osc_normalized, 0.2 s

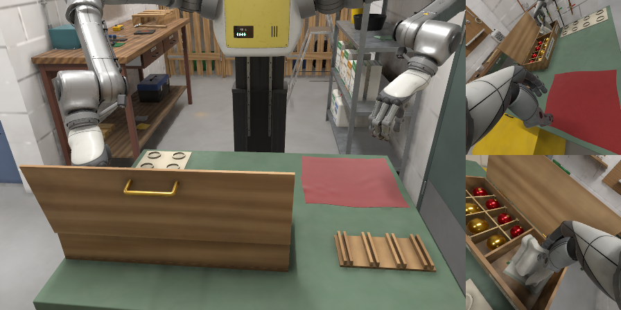R 803 -277 111, -4 9 -99, 94 34 0, 0, tips 19 50 131, 23 64 136, 5 60 135, -11 56 132. L 557 346 163, 0 0 -100, -62 78 0, 50, tips 13 -18 134, 25 -83 135, 6 -84 135, -11 -85 132. Base. Camera 1416 73 539, -88 -12 -47, -11 99 -3

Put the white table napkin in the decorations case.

[-0.027, 0.002, -0.028, 0.008, -0.008, 0.001, 1.00, 0.000, 0.000, 0.000, 0.000, 0.000, 0.000, 0.000, 0.000, 0.000, 0.000, 0.000, 0.000, 0.000, 0.000, 0.000, 0.000, 0.000, 0.000, 0.03, 0.000, 0.000, 0.000, 0.000, 0.000, 0.000, 0.000, 0.000, 0.000, 0.000, 0.000, 0.000, 0.000, 0.000, 0.000]
